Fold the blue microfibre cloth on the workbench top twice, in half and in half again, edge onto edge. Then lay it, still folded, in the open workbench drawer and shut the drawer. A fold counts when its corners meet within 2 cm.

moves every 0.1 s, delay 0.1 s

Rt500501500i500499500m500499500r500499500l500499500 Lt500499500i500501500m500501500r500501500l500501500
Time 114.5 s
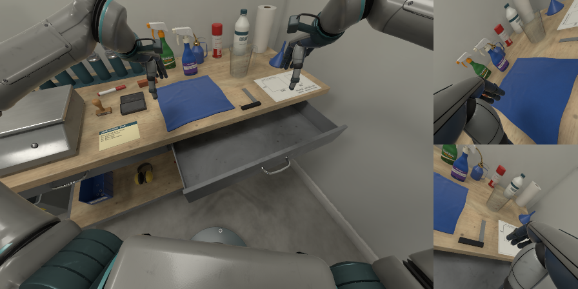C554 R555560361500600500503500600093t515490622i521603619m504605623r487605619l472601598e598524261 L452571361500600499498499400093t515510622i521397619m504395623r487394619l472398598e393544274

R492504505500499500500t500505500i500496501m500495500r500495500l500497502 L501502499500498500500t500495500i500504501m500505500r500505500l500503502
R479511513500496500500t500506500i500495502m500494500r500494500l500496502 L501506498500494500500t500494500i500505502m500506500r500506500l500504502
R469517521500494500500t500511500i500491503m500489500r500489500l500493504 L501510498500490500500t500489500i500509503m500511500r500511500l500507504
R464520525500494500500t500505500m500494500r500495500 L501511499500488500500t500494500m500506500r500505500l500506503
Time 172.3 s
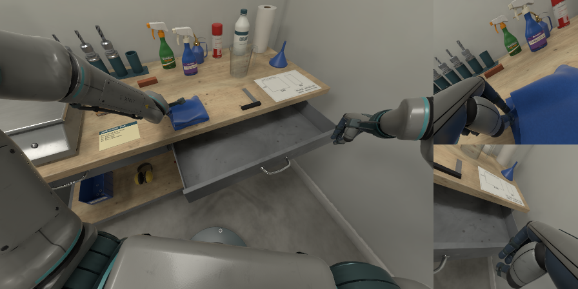C554 R599596326501600500527500596005t515538622i521558622m504558623r488558620l473560608e626581228 L445609370507596528552521417000t517454622i516439622m506466572r492472564l483469556e444510273

L501500504488500492500e492503504
L501501502492501495500e476504503
L499502500496501498500
hold
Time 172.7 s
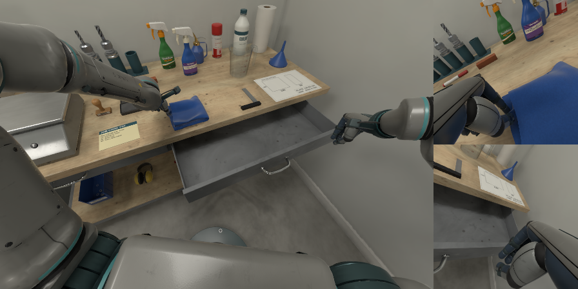C554 R599596326501600500527500596005t515538622i521558622m504558623r488558620l473560608e626581228 L446609370516598514553504415000t517454622i516439622m506466572r492472564l483469556e444510274

hold
hold
hold
hold
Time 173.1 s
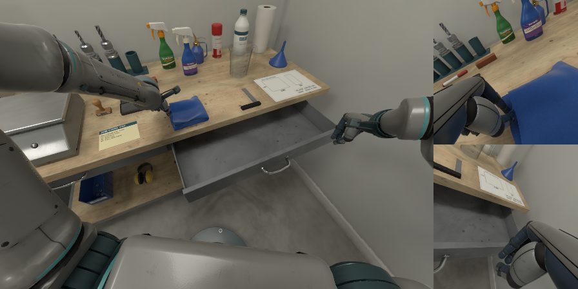C554 R599596326501600500527500596005t515538622i521558622m504558623r488558620l473560608e626581228 L446609370516598514553504415000t517454622i516439622m506466572r492472564l483469556e442510274

L500501500
hold
Lt502478488i504523492m501501501r500500501l500500502
L499501501t499495496i501511497m500500506r500500503l500500504
L498500503t498513500i500498500m500498512r499499508l500499512
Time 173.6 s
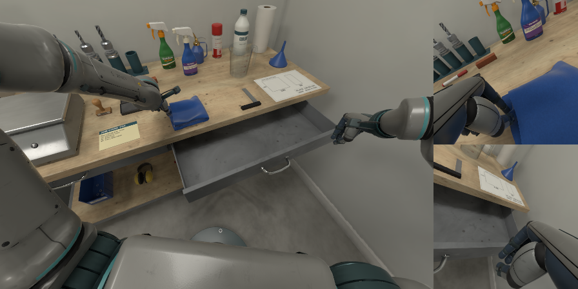C554 R599596326501600500527500596005t515538622i521558622m504558623r488558620l473560608e626581228 L446609370516598514553504415000t517454622i516439622m506466572r492472564l483469557e442511274

L498500503t498512500i500499500m500499509l500499512
L498501503t497519500i499491501m500499505
L498501503t498517500i499493501m500499503r500499503l500499506
L498500503t498519500i499492501m500499503r500499503l500499502
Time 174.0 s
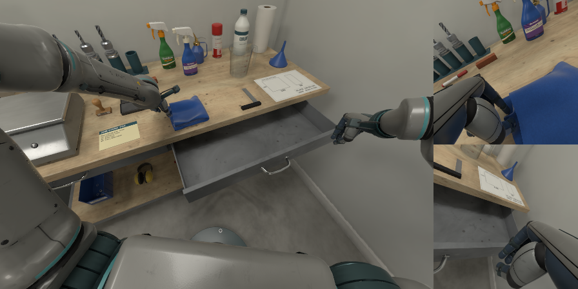C554 R599596326501600500527500596005t515538622i521558622m504558623r488558620l473560608e626580228 L445609371516598514553504415000t516465621i516437622m507465582r492470574l482469567e441511275

L499500503t499516500r500499503l500499502
L499500503m500499503l501499502
L499500502t499512500i500501500
L499500501t501493500i502514498m499500500r500500499l501500499
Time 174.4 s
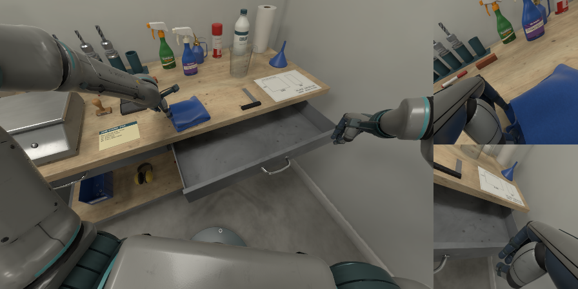C554 R599596326501600500527500596005t515538622i521558622m504558623r488558620l473560608e626581228 L444609373516598514553504415020t515482621i515430623m507464585r492469577l481468570e440512276

Lt502478496i504525494m500502496r500501496l501501496
Lt503469493i505530490l502501496
Lt503474492i504522491m501502496r500501496l502501496
Lt499508503i497476504m500498504r500499503l500499502
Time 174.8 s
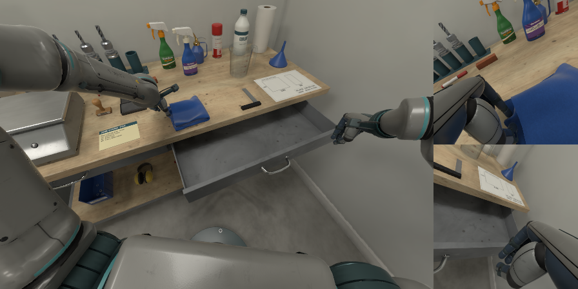C554 R599596326501600500527500596005t515538622i521558622m504558623r488558620l473560608e626581228 L444609373516598514553504415000t516468619i518451619m506466583r492470575l482469567e440512276

Lt498511504i496472504l500499502
Lt498514504i496470503
Lt498511503i499490501l500499503
Lt499508502i501502500
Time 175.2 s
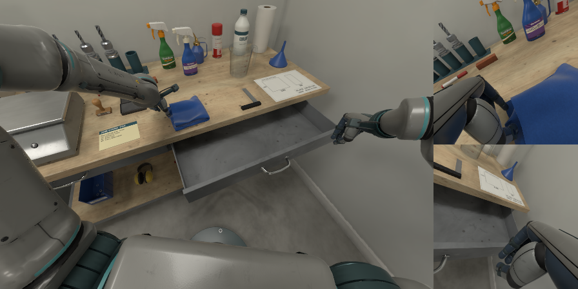C554 R599596326501600500527500596005t515538622i521558622m504558623r488558620l473560608e626581228 L444609373515598514553504415015t515475622i514426623m506464586r492469578l482468568e440512276

Li501507500
hold
L500500500t500502500
L497491499t500501500
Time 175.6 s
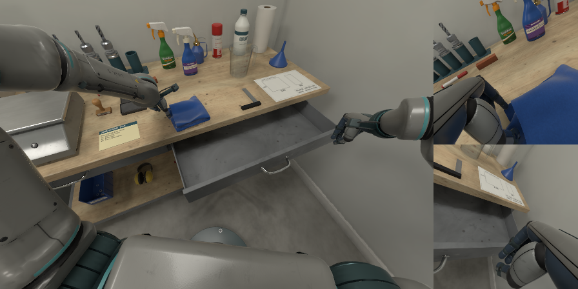C554 R599596326501600500527500596005t515538622i521558622m504558623r488558620l473560608e626580228 L444609373516598514553504415019t515480623i515428623m506464587r492469578l482468570e440512276

L493481497500500499500
L489479497499501496500t500498499
L486485498497503492500t500496499
L483492499495504488500
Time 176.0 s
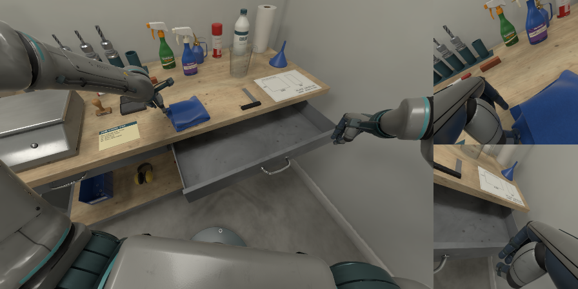C554 R599596326501600500527500596005t515538622i521558622m504558623r488558620l473560608e626581228 L441603372518597513552502415019t515480623i515429623m506464587r492469578l482468570e431511271

L482497500494505486500
L483499501494506485500
L483499501494506484500t500499500
L482500500493506484500
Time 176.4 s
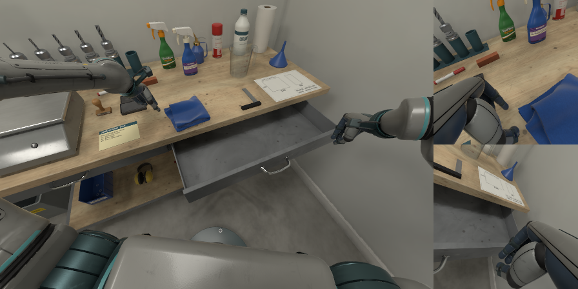C554 R599596326501600500527500596005t515538622i521558622m504558623r488558620l473560608e626581228 L435601371537593504545486412016t515477622i515429623m506464587r492469578l482468570e407523268

L481501500493506484500
L481502500493505485500
L483501500494505486500
L490500500497503491500
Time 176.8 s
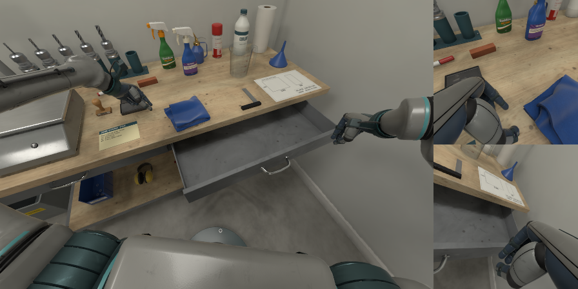C554 R599596326501600500527500596005t515538622i521558622m504558623r488558620l473560608e626581228 L428601370558581491532468411015t515476622i515429623m506464587r492469578l482468570e393539267

L497500500499501496500
hold
hold
L513498492502500506500e500493493
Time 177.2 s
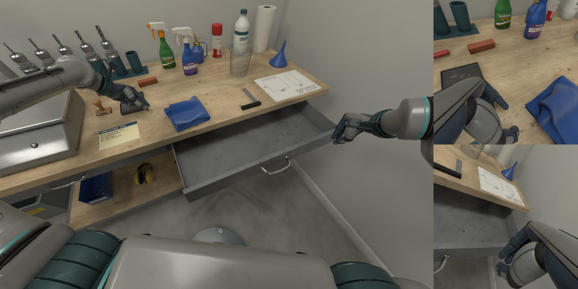C554 R599596326501600500527500596005t515538622i521558622m504558623r488558620l473560608e626581228 L425600370564576487527462411015t515476622i515429623m506464587r492469578l482468570e390544268

L526496484504501511500
L534493479506501513500
L536493478506501513500
L535495478505501513500e508482489
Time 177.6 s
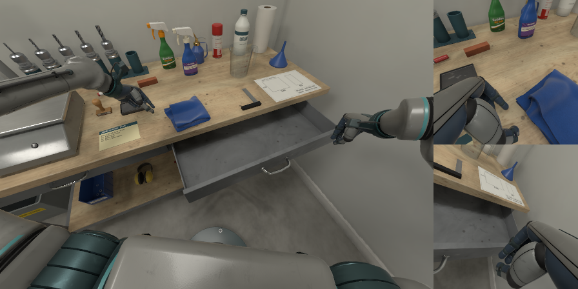C554 R599596326501600500527500596005t515538622i521558622m504558623r488558620l473560608e626581228 L436599364552585492531473409015t515476622i515429623m506464587r492469578l482468570e395533262

L533495479505501514500e497500493
L532495481507501514500e500499497
L532497481506501514500e511487501
L533501482504500515500e519481508
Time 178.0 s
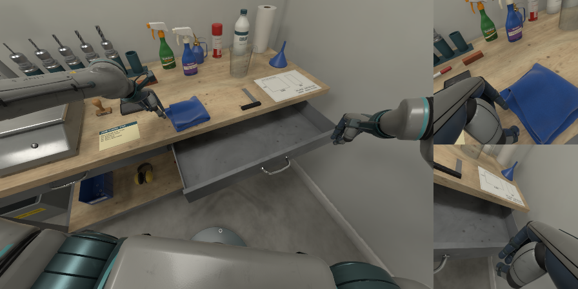C554 R599596326501600500527500596005t515538622i521558622m504558623r488558620l473560608e627581228 L448597356535594498533485407015t515476622i515429623m506464587r492469578l482468570e395532260

L532505485503499515500e523482515
L527508490502498513500e525485518
L521510493501498511500e523489519
L512512495500499506500e511499516
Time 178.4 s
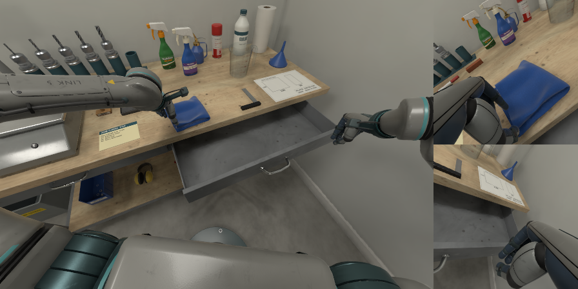C554 R599596326501600500527500596005t515538622i521558622m504558623r488558620l473560608e626580228 L461599350514599503536498407015t515476622i515429623m506464587r492469578l482468570e404524266

L505514497500500502500e502504510
L501513497e500504506
L501510497
L503506495
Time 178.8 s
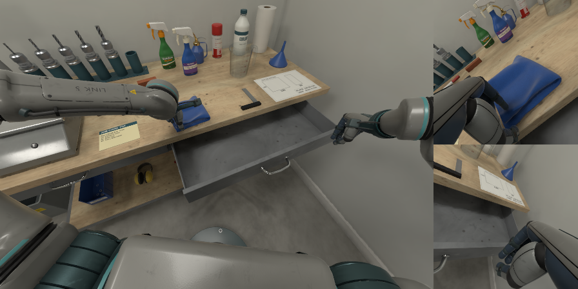C554 R599596326501600500527500596005t515538622i521558622m504558623r488558620l473560608e626581228 L464605349508600503537500407015t515476622i515429623m506464587r492469578l482468570e407524271

L504503492
L504501490e498501498
L504500490e496503499
L502500494e497502500
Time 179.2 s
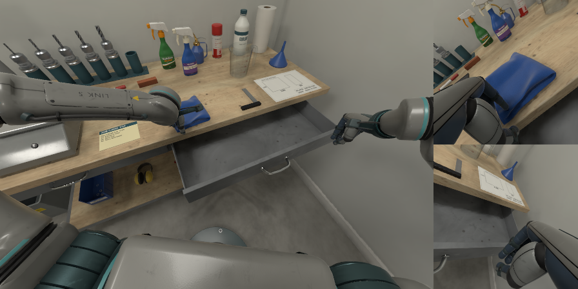C554 R599596326501600500527500596005t515538622i521558622m504558623r488558620l473560608e626581228 L466606346508600503537500407015t515476622i515429623m506464587r492469578l482468570e407524270

Le499501500
hold
hold
L500487501e492506499
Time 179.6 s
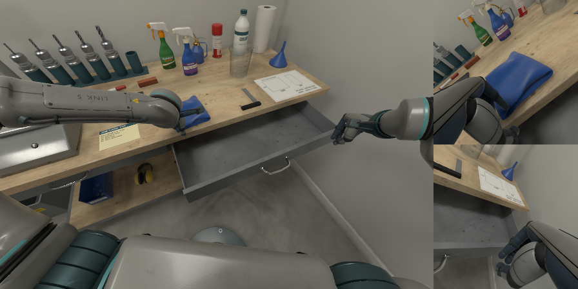C554 R599596326501600500527500596005t515538622i521558622m504558623r488558620l473560608e626581228 L466606344508600503537500407015t515476622i515429623m506464587r492469578l482468570e406525270

L498475502e483515498
L487476507499501497500e471528496
L476482513498501494500e465539494
L467490518498502492500e467541491
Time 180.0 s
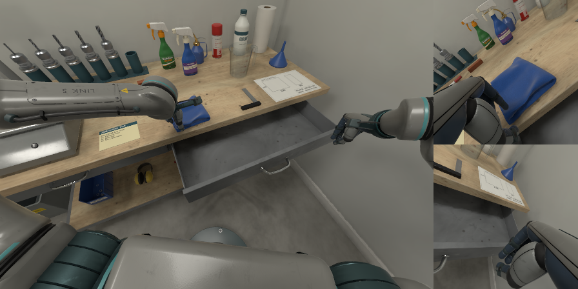C554 R599596326501600500527500596005t515538622i521558622m504558623r488558620l473560608e626581228 L464599345510599503537499407015t515476622i515429623m506464587r492469578l482468570e399531269

L465497520498502491500e472541491
L464500520498502491500e477540492
L464500520498502491500e484533492
L464500520498501491500e489525493
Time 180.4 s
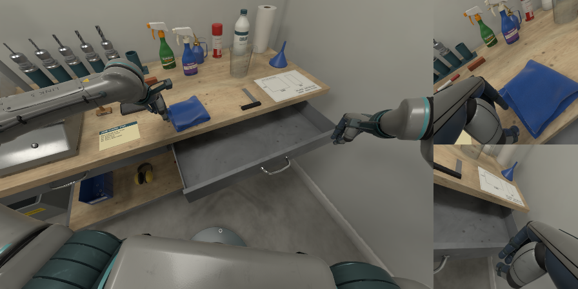C554 R599596326501600500527500596005t515538622i521558622m504558623r488558620l473560608e626581228 L450596353523597499533491406015t515476622i515429623m506464587r492469578l482468570e387549265

L466500519498501492500
L471500517498502493500
L476500514498501494500
L486500508
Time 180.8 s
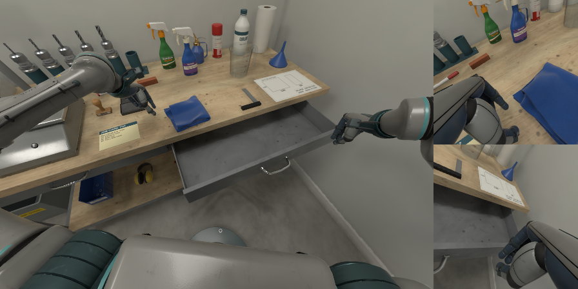C554 R599596326501600500527500596005t515538622i521558622m504558623r488558620l473560608e626581228 L436596361535594495529484406015t515476622i515429623m506464587r492469578l482468570e384557263

L496499503500500499500
L500499500
hold
L503500499
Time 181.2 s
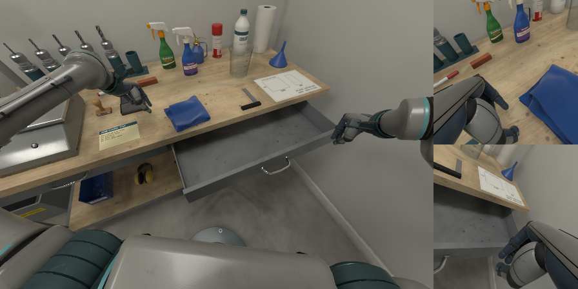C554 R599596326501600500527500596005t515538622i521558622m504558623r488558620l473560608e626581228 L432596363538592494528482406015t515476622i515429623m506464587r492469578l482468570e383558263

L518501496501499504500
L535501491502498507500
L545500488503497509500
L547500489503496510500
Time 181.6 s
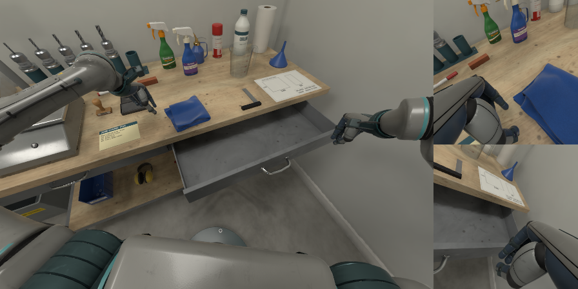C554 R599596326501600500527500596005t515538622i521558622m504558623r488558620l473560608e627580228 L440596361533594496531485406015t515476622i515429623m506464587r492469578l482468570e385554265

L546502491503497510500e525467520
L546504494503498509500e531468523
L545506498502499508500e537469526
L543507502501499508500e540473526
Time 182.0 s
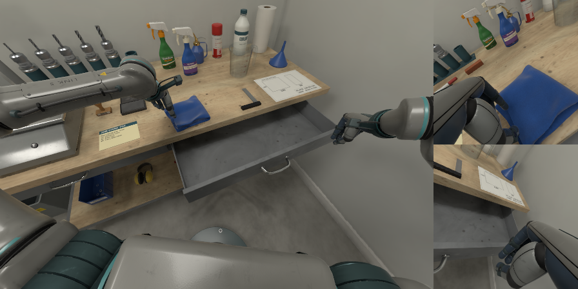C554 R599596326501600500527500596005t515538622i521558622m504558623r488558620l473560608e626580228 L459597358519598501536494407015t515476622i515429623m506464587r492469578l482468570e396540273

L536508504501500506500
L528509504501500504500
L516511502501500502500
L507514500
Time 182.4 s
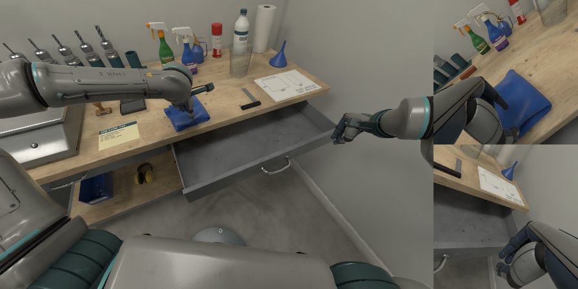C554 R599596326501600500527500596005t515538622i521558622m504558623r488558620l473560608e626580228 L476601359509600503537500407015t515476622i515429623m506464587r492469578l482468570e413530284

L502515498
L501512497
L502507494
L503503490
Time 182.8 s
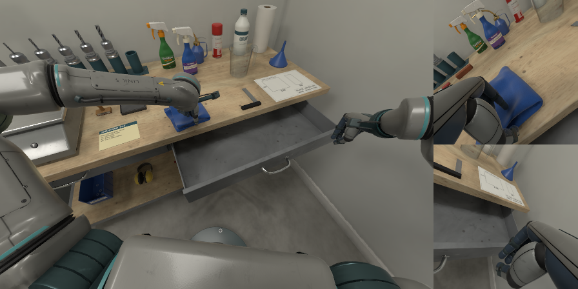C554 R599596326501600500527500596005t515538622i521558622m504558623r488558620l473560608e626580228 L477606359509600503537500407015t515476622i515429623m506464587r492469578l482468570e414530285

L504501488e499499499
L504500488
L503500492
L502498496
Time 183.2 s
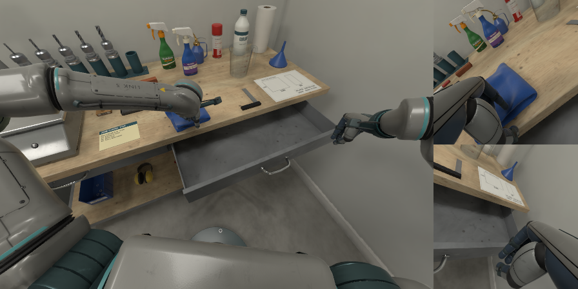C554 R599596326501600500527500596005t515538622i521558622m504558623r488558620l473560608e626581228 L478607354509600504537500407015t515476622i515429623m506464587r492469578l482468570e413530285

L500490498
L496483499
L483484498
L472491497e474510485
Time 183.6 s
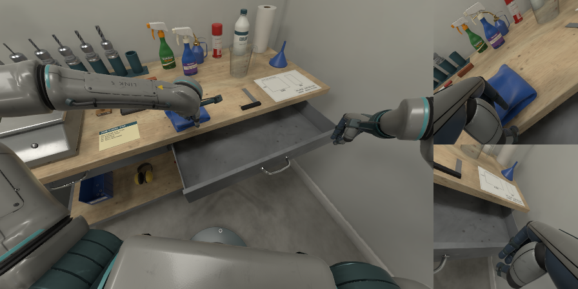C554 R599596326501600500527500596005t515538622i521558622m504558623r488558620l473560608e626581228 L478603353509600503537500407015t515476622i515429623m506464587r492469578l482468570e412529282

L471501496
L476509495
L487514495
L497515496500500501500
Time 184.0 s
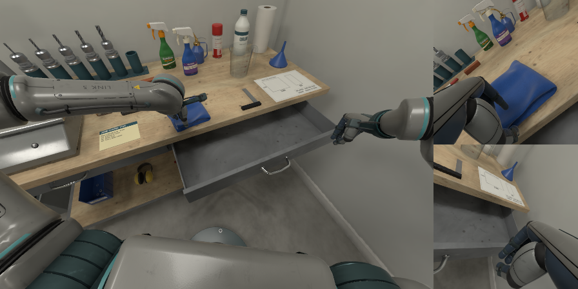C554 R599596326501600500527500596005t515538622i521558622m504558623r488558620l473560608e627581228 L467603351509600503537500407015t515476622i515429623m506464587r492469578l482468570e403533276

L503511494
L504505491
L505501488
L506500488
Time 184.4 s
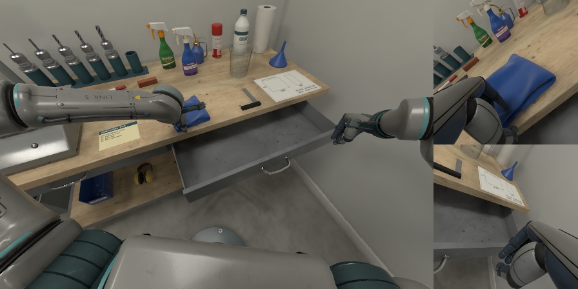C554 R599596326501600500527500596005t515538622i521558622m504558623r488558620l473560608e626581228 L467607348508600503537500407015t515476622i515429623m506464587r492469578l482468570e402534276

L505500491
L503498494e499501499
L501489497
L498481500
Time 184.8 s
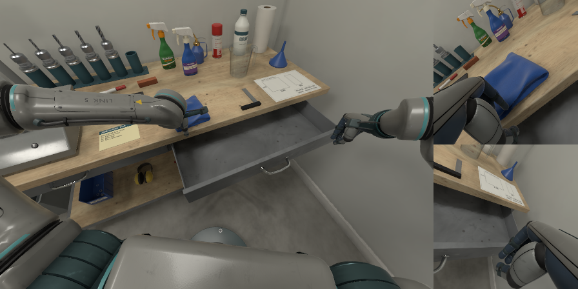C554 R599596326501600500527500596005t515538622i521558622m504558623r488558620l473560608e626581228 L469607344508600504537500407015t515476622i515429623m506464587r492469578l482468570e402533275

L487479507
L475482514
L467486519e480518490
L464488520499500499500e479522490
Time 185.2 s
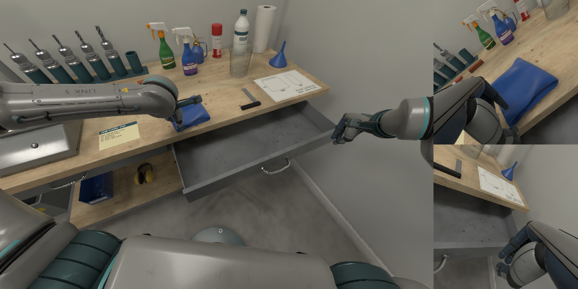C554 R599596326501600500527500596005t515538622i521558622m504558623r488558620l473560608e626581228 L464599347508600503537500407015t515476622i515429623m506464587r492469578l482468570e398534271

L463492520498502494500
L462496520497503488500
L460500520497503485500
L461502520497503486500
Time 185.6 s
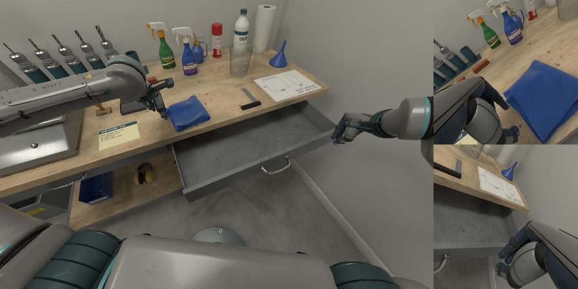C554 R599596326501600500527500596005t515538622i521558622m504558623r488558620l473560608e626581228 L448595355518598500535494406015t515476622i515429623m506464587r492469578l482468570e388546266

L466503518497502488500
L473502514497502490500
L484501508498501494500
hold
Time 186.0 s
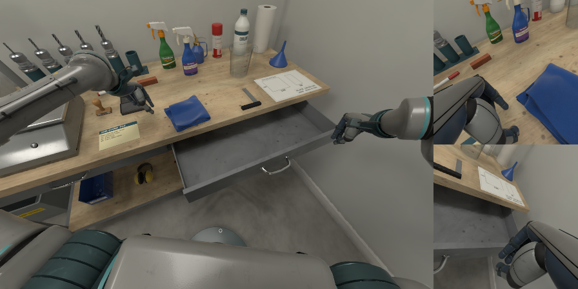C554 R599596326501600500527500596005t515538622i521558622m504558623r488558620l473560608e626580228 L434596362536593495529483406015t515476622i515429623m506464587r492469578l482468570e384556263

hold
hold
hold
L507503504502494503500
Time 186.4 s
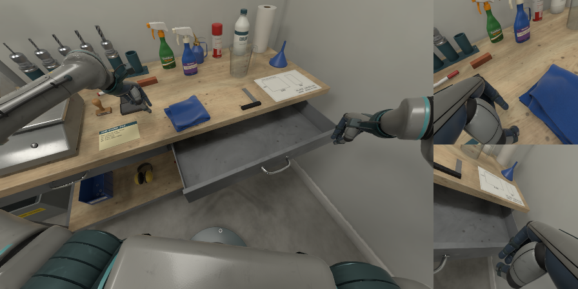C554 R599596326501600500527500596005t515538622i521558622m504558623r488558620l473560608e626580228 L432596363538592494529482406015t515476622i515429623m506464587r492469578l482468570e384556263

L513506507504488506500
L516507508505485508500e510483512
L516507509505485508500
L514507508505485507500
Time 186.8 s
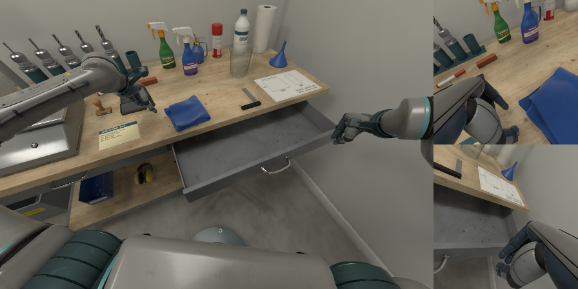C554 R599596326501600500527500596005t515538622i521558622m504558623r488558620l473560608e626580228 L436598366531595503543489410015t515476622i515429623m506464587r492469578l482468570e386551266

L513507507505486507500
L513510507503490505500
L513513508501494502500
L509514506501497500500
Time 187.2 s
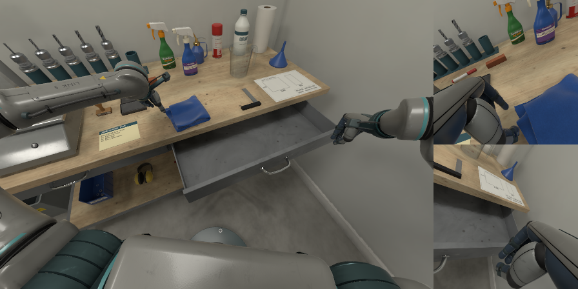C554 R599596326501600500527500596005t515538622i521558622m504558623r488558620l473560608e626581228 L442601369520597514560500420015t515476622i515429623m506464587r492469578l482468570e394542273

L504513503501498500500
L501511500500499500500
L500508500
L500505500
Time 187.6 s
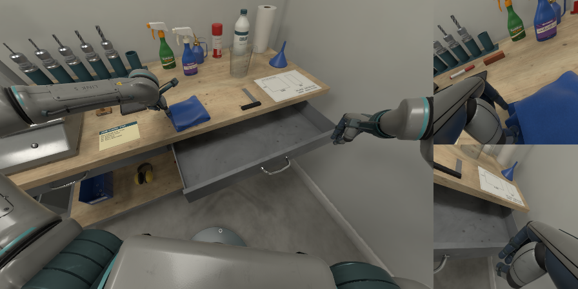C554 R599596326501600500527500596005t515538622i521558622m504558623r488558620l473560608e626581228 L444607371519597515563500422015t515476622i515429623m506464587r492469578l482468570e397541277

hold
L500501500
Lt500494500i500503500
hold
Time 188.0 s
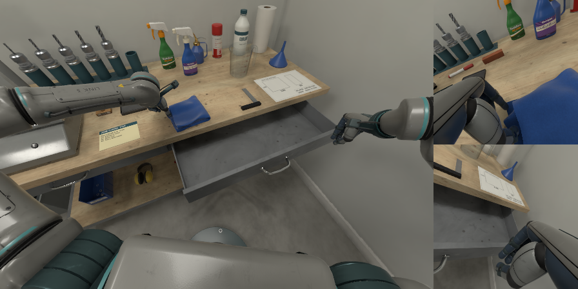C554 R599596326501600500527500596005t515538622i521558622m504558623r488558620l473560608e626581228 L444609371519597515562500422015t515476622i515429623m506464587r492469578l482468570e397541277

Li500503500
Lt500495500i500503500
Lt500495500i500503500
Lt500495500i500504500
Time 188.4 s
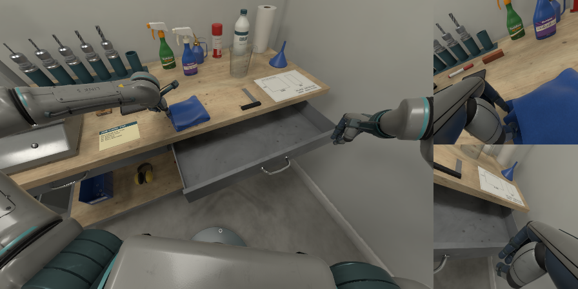C554 R599596326501600500527500596005t515538622i521558622m504558623r488558620l473560608e626581228 L444609371519597515562500422007t515470622i515433623m506464587r492469578l482468570e397541277

Lt500495499i501504499
Lt500495499i501505499
Li501503500
Lt500497500i500498501
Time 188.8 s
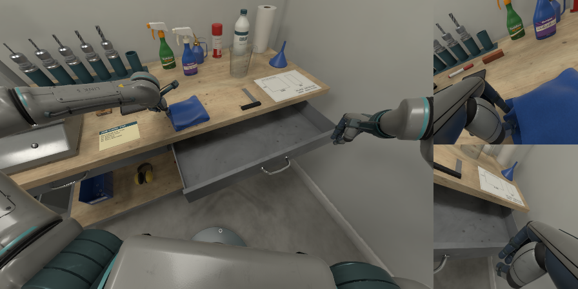C554 R599596326501600500527500596005t515538622i521558622m504558623r488558620l473560608e626581228 L444608371519597515562500422000t515464622i516438622m506464587r492469578l482468570e397541277

Lt499497500
Lt500497500i500502499
Lt500496500i500504499
Lt500496500i500502500
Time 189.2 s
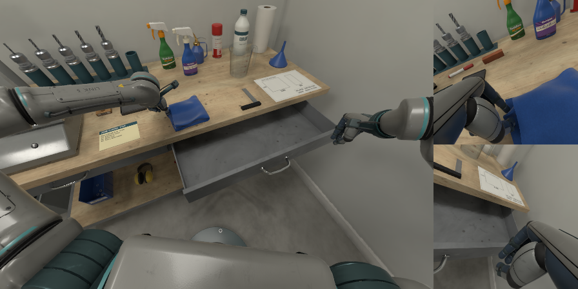C554 R599596326501600500527500596005t515538622i521558622m504558623r488558620l473560608e626581228 L444608371519597515562500422000t515462622i516438622m506464587r492469578l482468570e397541277

Lt500496500i499497501
Lt500495500
Lt500494499i500503499
Lt500494499
Lt499493499i500502500
Li499497501
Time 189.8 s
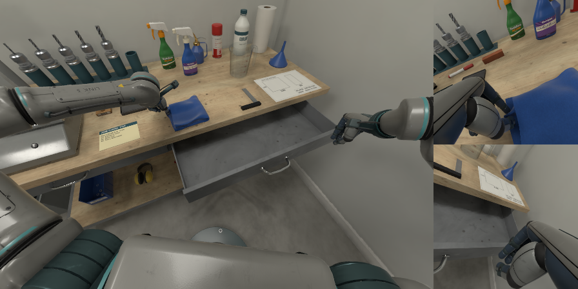C554 R599596326501600500527500596005t515538622i521558622m504558623r488558620l473560608e626581228 L444608371519597515562500422000t516460623i516439622m506463587r492469578l482468570e397541277

Lt500493499
Li500503499
hold
Lt499493498
Li500497501
Li499495501
Li500497501
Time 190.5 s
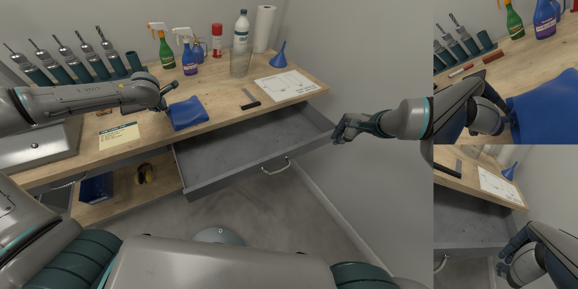C554 R599596326501600500527500596005t515538622i521558622m504558623r488558620l473560608e626581228 L444608371519597515562500422000t516459624i516439622m506462588r492469578l482468570e397541277

Lt499496498i500502500
hold
Li501505499
Lt499497498i501505499
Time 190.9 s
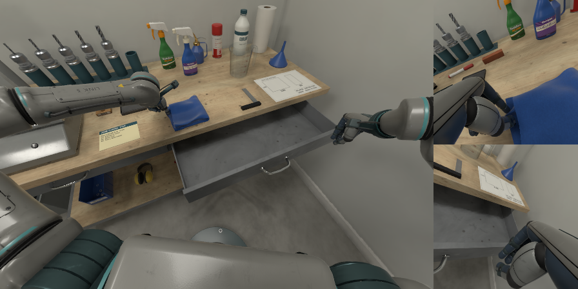C554 R599596326501600500527500596005t515538622i521558622m504558623r488558620l473560608e626581228 L444608371519597515562500422000t516459624i516438622m506462588r492469578l482468570e397541277

hold
Li500498500
Lt499498499i500501500
Li499497501
Li499497501
Li500503499
